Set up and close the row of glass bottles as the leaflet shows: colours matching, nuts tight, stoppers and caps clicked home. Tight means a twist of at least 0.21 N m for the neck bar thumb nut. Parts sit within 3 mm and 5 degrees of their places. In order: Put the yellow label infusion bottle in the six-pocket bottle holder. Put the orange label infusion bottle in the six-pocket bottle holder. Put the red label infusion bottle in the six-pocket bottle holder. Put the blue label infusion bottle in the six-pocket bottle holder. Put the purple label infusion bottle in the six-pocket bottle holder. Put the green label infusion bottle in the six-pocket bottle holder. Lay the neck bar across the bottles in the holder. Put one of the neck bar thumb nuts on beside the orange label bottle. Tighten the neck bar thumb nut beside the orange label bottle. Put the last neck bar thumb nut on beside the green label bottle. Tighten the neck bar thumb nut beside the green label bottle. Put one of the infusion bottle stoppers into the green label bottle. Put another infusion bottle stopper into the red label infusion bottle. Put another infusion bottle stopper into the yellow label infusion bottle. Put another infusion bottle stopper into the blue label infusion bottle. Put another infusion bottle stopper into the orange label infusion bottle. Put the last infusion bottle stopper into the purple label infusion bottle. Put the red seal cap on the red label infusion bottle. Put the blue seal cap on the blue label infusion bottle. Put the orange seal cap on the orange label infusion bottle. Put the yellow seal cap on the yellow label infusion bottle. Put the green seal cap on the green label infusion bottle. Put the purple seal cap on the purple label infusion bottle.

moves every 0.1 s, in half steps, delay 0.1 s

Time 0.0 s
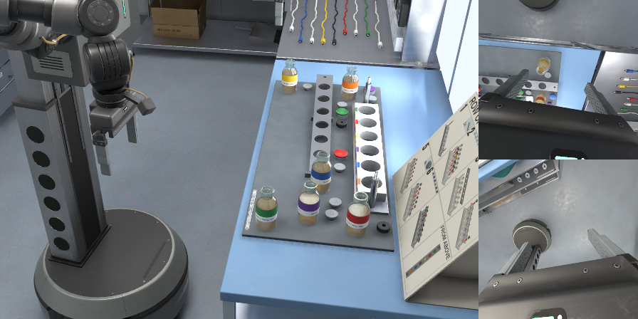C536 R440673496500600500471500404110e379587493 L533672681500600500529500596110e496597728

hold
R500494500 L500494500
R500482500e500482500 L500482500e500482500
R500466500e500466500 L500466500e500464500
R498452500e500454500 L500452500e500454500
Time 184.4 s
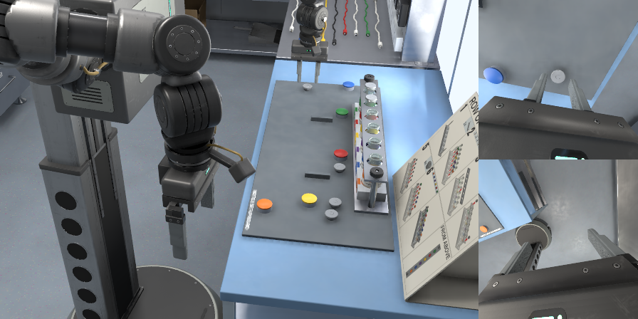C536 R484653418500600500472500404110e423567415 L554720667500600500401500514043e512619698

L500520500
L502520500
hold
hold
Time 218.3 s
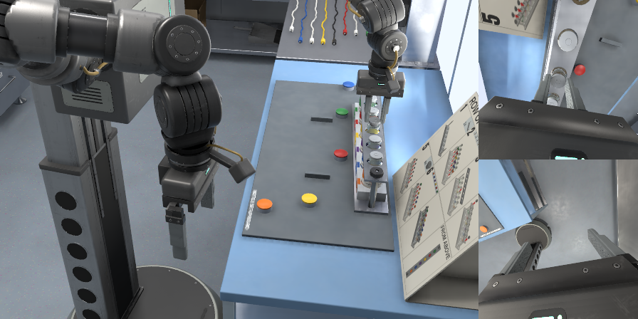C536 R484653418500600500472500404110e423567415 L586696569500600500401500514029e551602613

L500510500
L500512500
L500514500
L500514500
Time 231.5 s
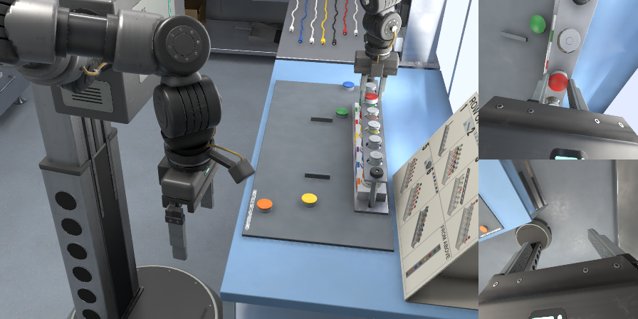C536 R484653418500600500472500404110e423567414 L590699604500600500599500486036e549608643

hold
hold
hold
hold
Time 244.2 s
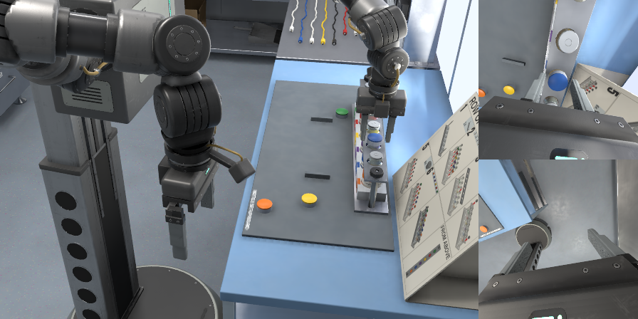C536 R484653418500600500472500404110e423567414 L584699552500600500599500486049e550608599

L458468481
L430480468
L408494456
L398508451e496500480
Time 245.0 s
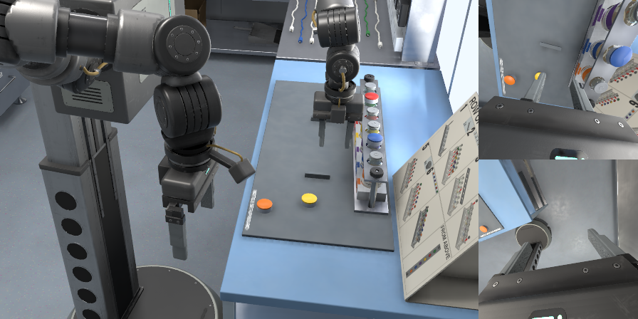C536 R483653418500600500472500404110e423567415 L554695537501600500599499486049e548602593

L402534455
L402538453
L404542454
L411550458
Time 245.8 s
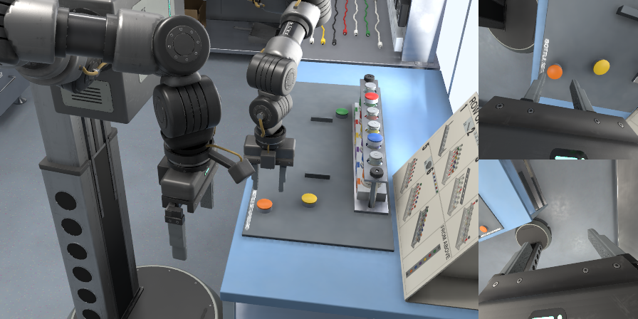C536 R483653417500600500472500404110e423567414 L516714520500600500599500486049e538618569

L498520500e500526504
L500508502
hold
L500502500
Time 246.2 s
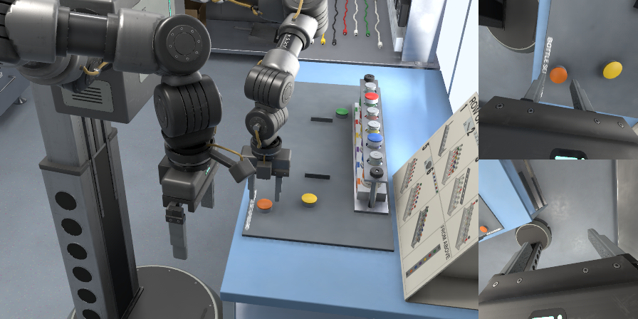C536 R484653418500600500472500404110e423567414 L515719519500600500599500486049e538624569

hold
hold
hold
L500510502
L500522502
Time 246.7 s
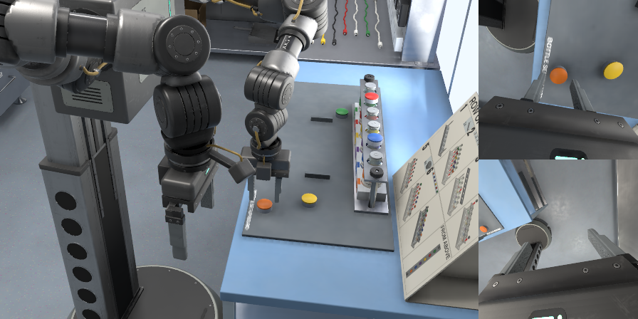C536 R483653418500600500472500404110e423567415 L515720519500600500599500486049e537624568

L500528502
L500526500
L500516500
L500506502
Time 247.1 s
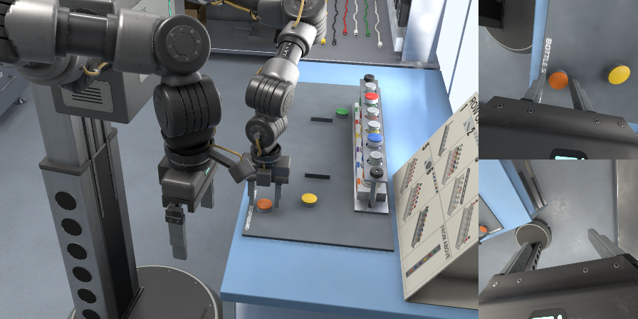C536 R483653418500600500472500404110e423567415 L515725519500600500599500486049e537628568

hold
hold
L500500500500500500478
hold
hold
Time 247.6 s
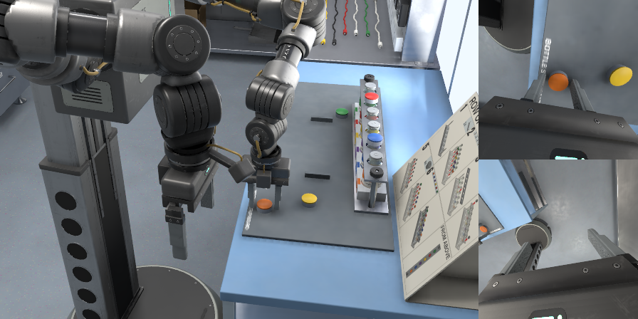C536 R483653418500600500472500404110e423567415 L515726519500600500599500486049e537628568

hold
hold
hold
L500498500
L500488500
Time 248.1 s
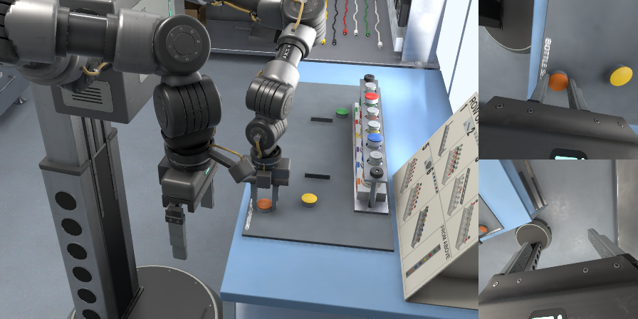C536 R483653418500600500472500404110e423567415 L515726519500600500599500486036e537628568

L504476502
L519460506
L539448510
L562440513
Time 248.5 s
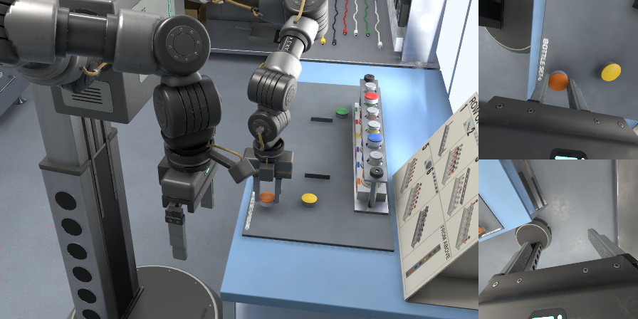C536 R483653417500600500472500404110e423567415 L518719520500600500599500486036e538625570

L576440518e522446538
L585444519e521450540
L589446520e519452540
L589450520e514460535
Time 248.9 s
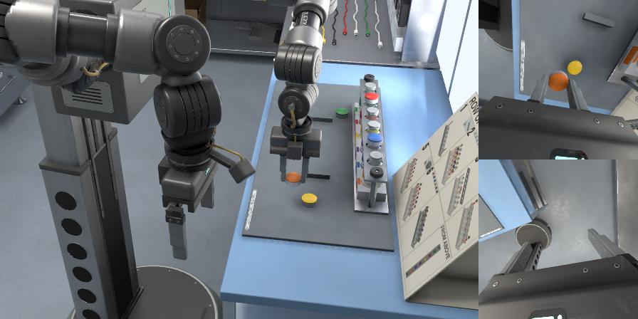C536 R483653418500600500472500404110e423567415 L534707524500600500599500486036e543614577

L589452520e509460529
L591456522
L593456520
L595460521
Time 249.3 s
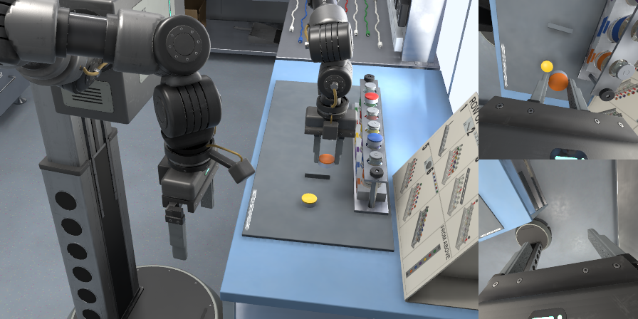C536 R483653418500600500472500404110e423567415 L553697528500600500599500486036e545606584

L591466522
L591470520
L589478520
L566498515
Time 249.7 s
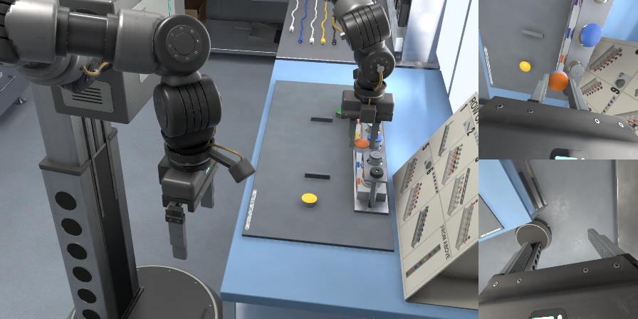C536 R483653418500600500472500404110e423567415 L573690532500600500599500486036e545602584

L541516509
L519522504
L504516502
L500508500
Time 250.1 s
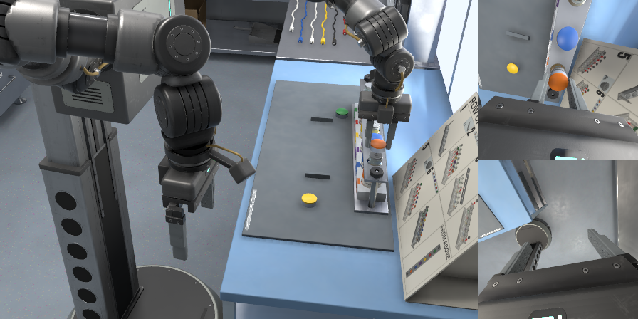C536 R484653418500600500472500404110e423567415 L581692534500600500599500486036e543606581

L500504500
hold
hold
hold
L498508502
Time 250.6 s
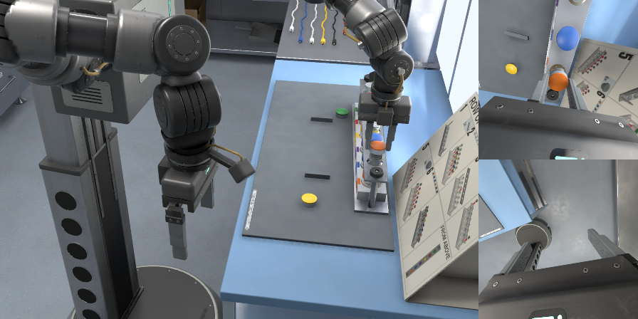C536 R483653418500600500472500404110e423567415 L581693534500600500599500486036e543606580

L498516504
L498516502
L500512502
L500512500
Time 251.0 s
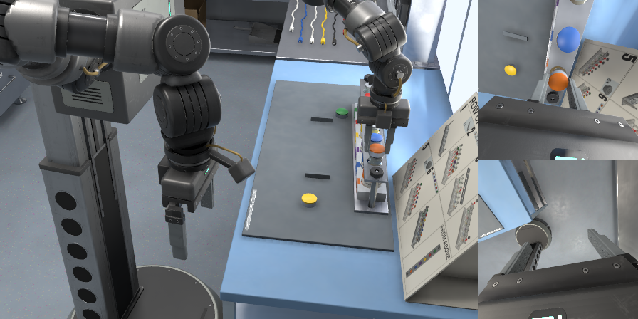C536 R483653418500600500472500404110e423567415 L581696534500600500599500486036e544608581

L500514500
L500514500
L500512500
L500512500
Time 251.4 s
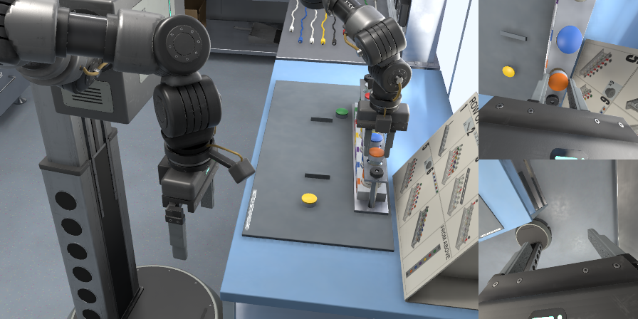C536 R483653418500600500472500404110e423567415 L581699534500600500599500486036e544610580

L500512500
hold
L500512502
hold
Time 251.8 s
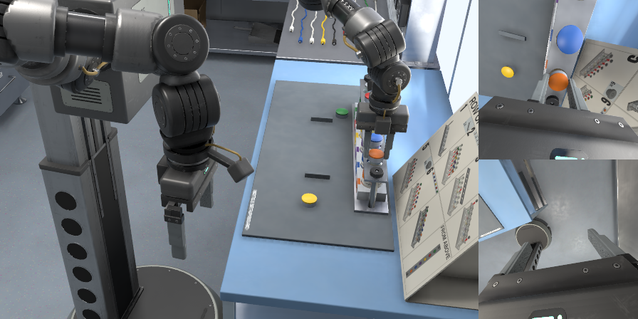C536 R483652418500600500472500404110e423567415 L581699534500600500599500486036e544611580

hold
L500504500
L500496500
L500494500
L500490502
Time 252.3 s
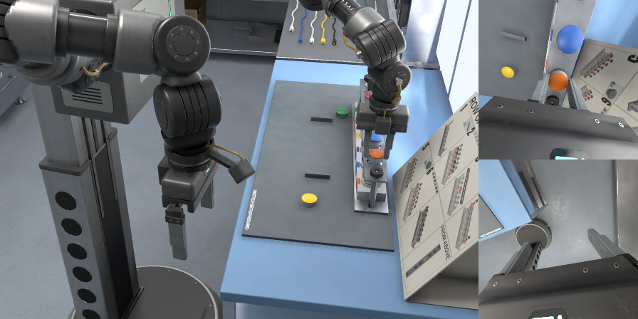C536 R484653418500600500472500404110e423567415 L581699534500600500599500486036e544611580

hold
hold
hold
hold
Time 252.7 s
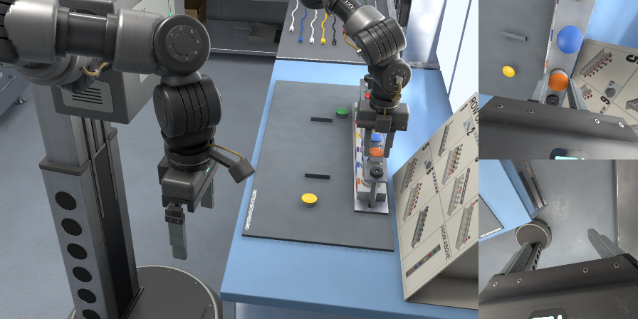C536 R483653418500600500472500404110e423567415 L581698534500600500599500486036e544610581

L500504500
L500508500
hold
hold
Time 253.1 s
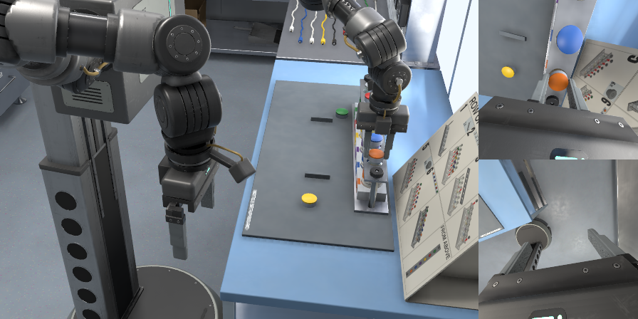C536 R483653418500600500472500404110e423567415 L581699534500600500599500486036e544611580

hold
L500500500500500500514
L500500500500500500513
hold
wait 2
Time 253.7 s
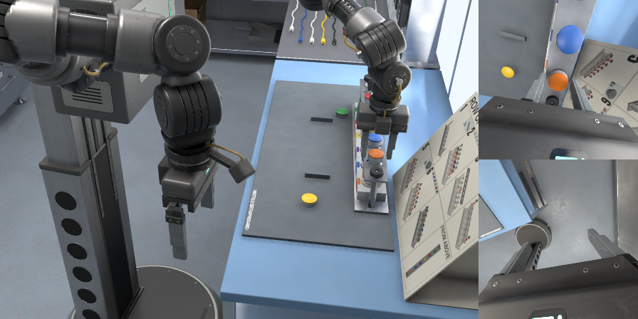C536 R483653418500600500472500404110e423567415 L581699534500600500599500486049e544611580

L500488502
L496476500e501474506
L481464496
L461462490
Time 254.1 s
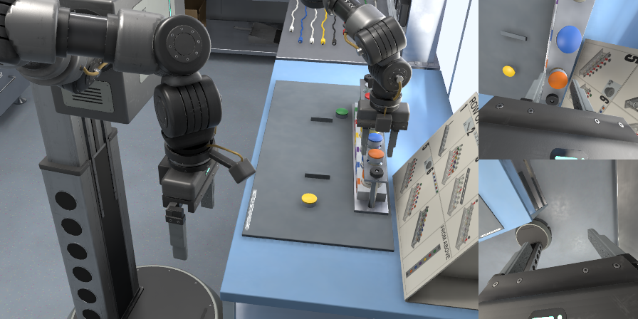C536 R484653418500600500472500404110e423567415 L581697534500600500599500486049e544608581

L432476484
L409496478
L401518475
L399532475
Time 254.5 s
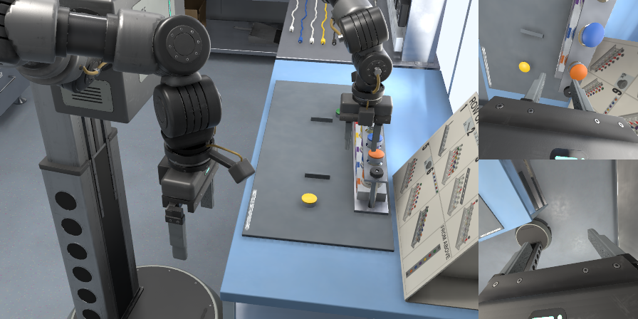C536 R483653418500600500472500404110e423567414 L568692531501600500599499486049e545603585

L405548477
L415560479e496540478
L436576483e493548475
L461582490e494554479
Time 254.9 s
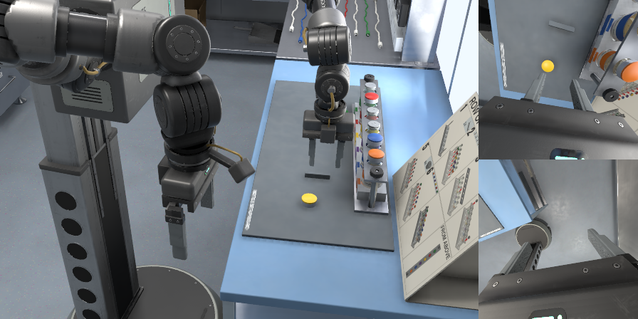C536 R483653418500600500472500404110e423567414 L550700526501600500599499486049e545610582

L481572496
L494552499
L500534500
L500520500
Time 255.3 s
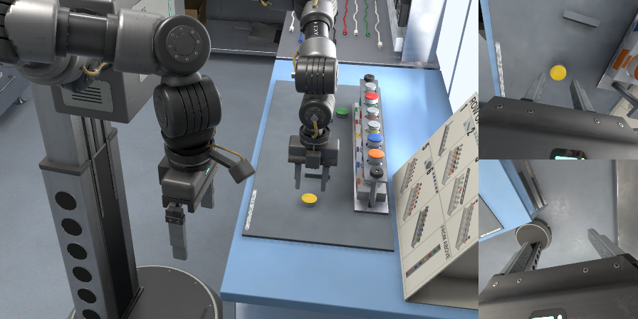C536 R484653418500600500472500404110e423567414 L542716524500600500599500486049e543620578

L500508500
L500502500
L500502500
hold
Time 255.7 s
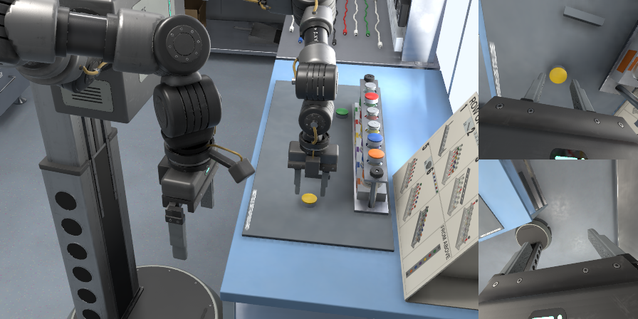C536 R483653418500600500472500404110e423567414 L542719524500600500599500486049e543622578

hold
hold
L498510502
L498522504
L500530504
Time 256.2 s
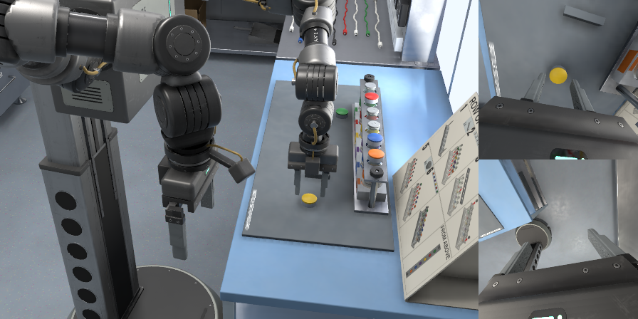C536 R483653418500600500472500404110e423567414 L542720524500600500599500486049e543622578

L500528502
L500516502
hold
hold
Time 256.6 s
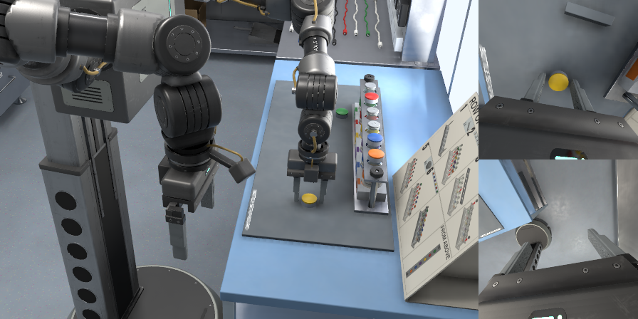C536 R484653418500600500472500404110e423567414 L542726525500600500599500486049e543626578

hold
L500500500500500500478
hold
hold
hold
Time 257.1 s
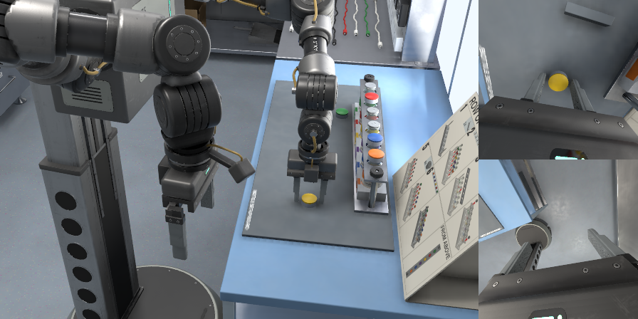C536 R483653418500600500472500404110e423567414 L542726525500600500599500486048e543626578

hold
hold
L500494500
L500482500
L502464504
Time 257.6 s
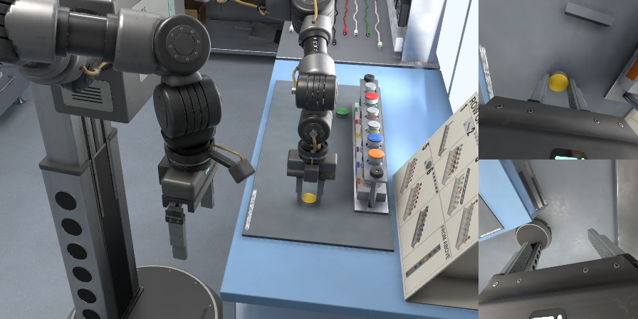C536 R483653418500600500472500404110e423567414 L542725525500600500599500486036e543626578

L505440508
L517426522e515442528
L531422541e519436546
L543428558e524442566
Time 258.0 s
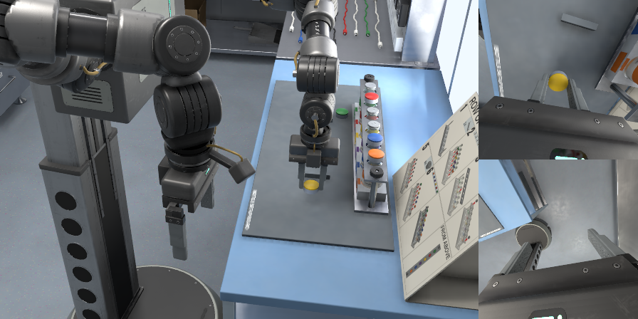C536 R483653417500600500472500404110e423567414 L544714527501600500599499486036e545618581

L550436569e520448570
L555446574
L559454578
L559460578
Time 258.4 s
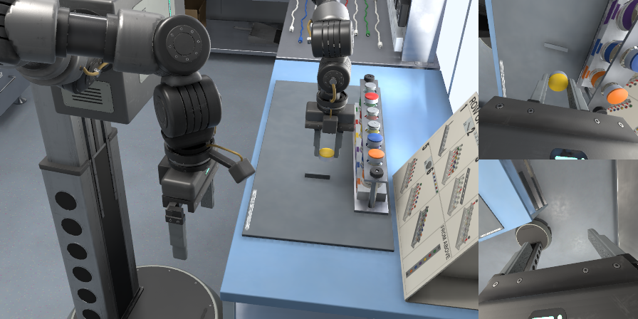C536 R484653418500600500472500404110e423567415 L554700540500600500599500486036e549606596

L559464580
L562468584
L562474584e501478566
L562478582e499478561
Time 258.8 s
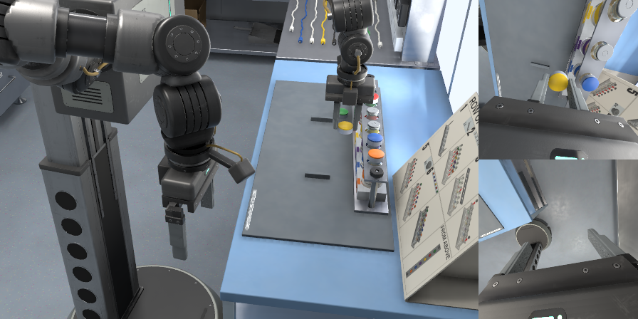C536 R483653418500600500472500404110e423567415 L567692557500600500599500486036e551601612

L562482584e497482559
L562488582
L562494582
L552508569
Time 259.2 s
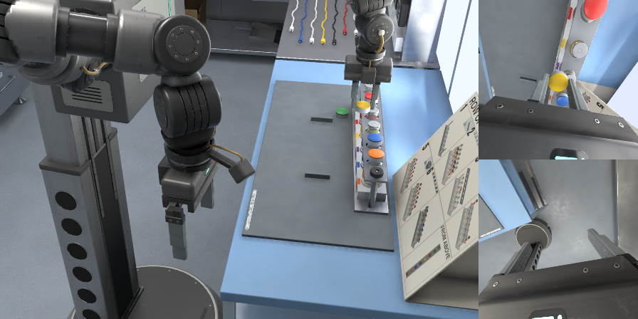C536 R483653418500600500472500404110e423567414 L580688575500600500599500486036e550598625

L535520546
L519526524
L505520508
L500510500
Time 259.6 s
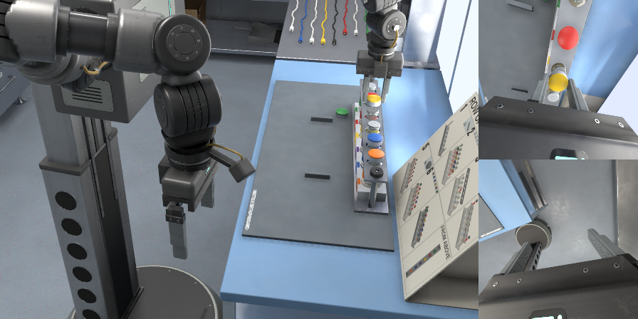C536 R484653418500600500472500404110e423567414 L588692586500600500599500486036e551600629

L498506500
L500504500
hold
hold
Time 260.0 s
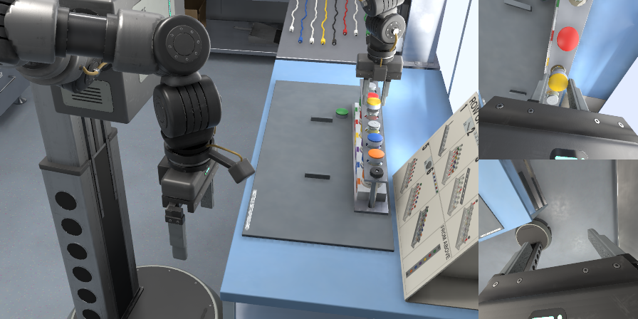C536 R483653418500600500472500404110e423567414 L588693586500600500599500486036e551601629

hold
hold
L498506500
L498512502
L500516502
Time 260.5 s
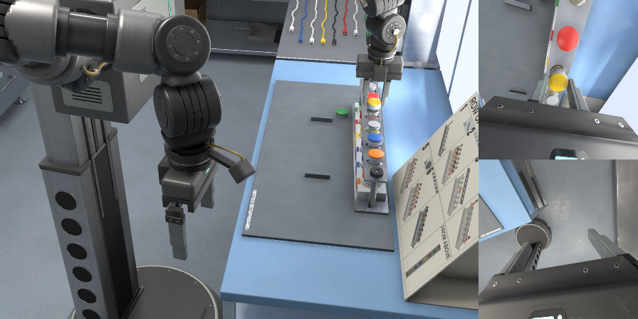C536 R483653418500600500472500404110e423567414 L588694586500600500599500486036e551602629

L502514502
L500512500
L500512500
L500512500
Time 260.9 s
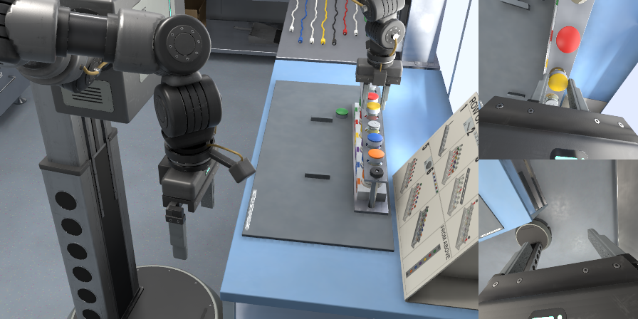C536 R484653418500600500472500404110e423567414 L588697586500600500599500486036e551604629

L500514502
L500512500
L500510500
L500510500
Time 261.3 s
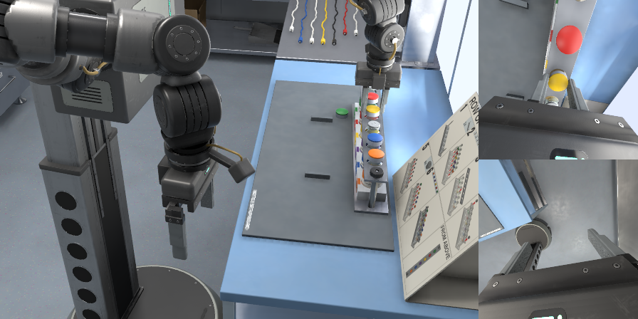C536 R483653418500600500472500404110e423567414 L588699586500600500599500486036e552605629

hold
hold
L500502500
L500496500
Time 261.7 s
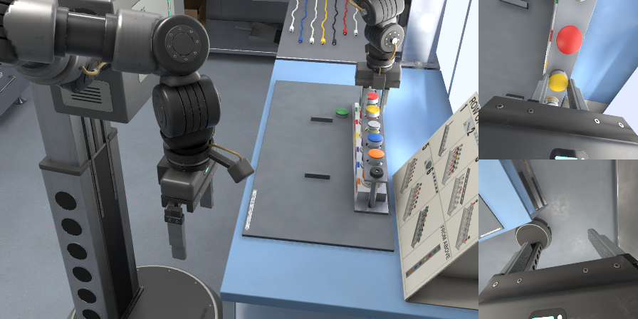C536 R483653418500600500472500404110e423567414 L588699586500600500599500486036e552606629

L500492500
L500490500
L498490500
hold
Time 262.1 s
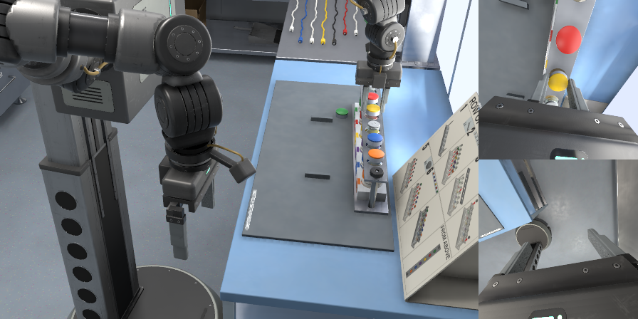C536 R484653418500600500472500404110e423567414 L588698586500600500599500486036e551605629

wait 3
L500496500
hold
hold
L500502500
L500508500
hold
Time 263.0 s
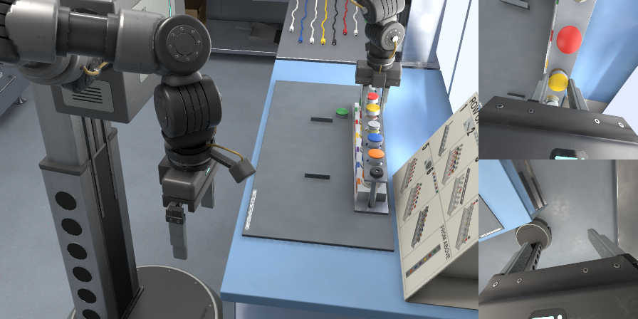C536 R484653418500600500472500404110e423567414 L588698586500600500599500486036e551605629

hold
hold
L500500500500500500515
L500500500500500500513
hold
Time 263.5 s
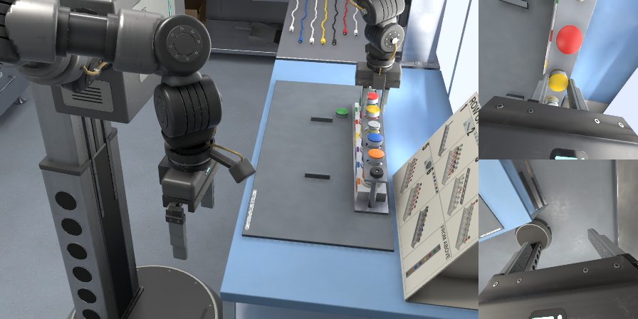C536 R484653418500600500472500404110e423567414 L588699586500600500599500486036e552605629

hold
hold
hold
L498492500
L498480500e496478502
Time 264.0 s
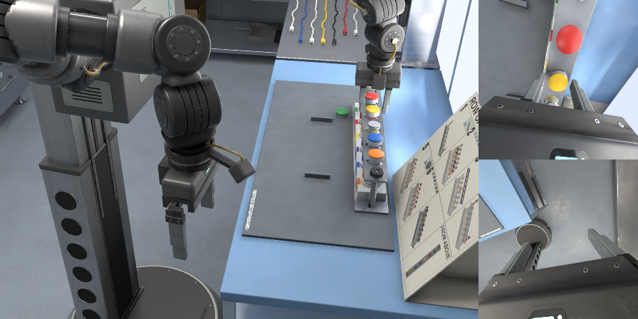C536 R484653418500600500472500404110e423567414 L588699586500600500599500486049e552606629

L499472506500504500500e495472507
L496472515500512500500
L493476525500522500500
L490482535500530500500
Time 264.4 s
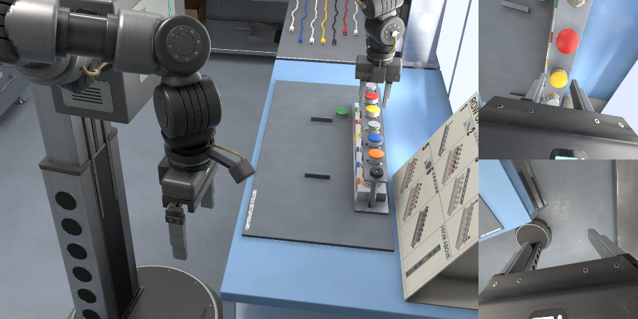C536 R483653418500600500472500404110e423567415 L588694587500600500598500482049e551601630

L488488540500536500500
L487492542500538500500
L489492542500538500500
L487496542500538502500
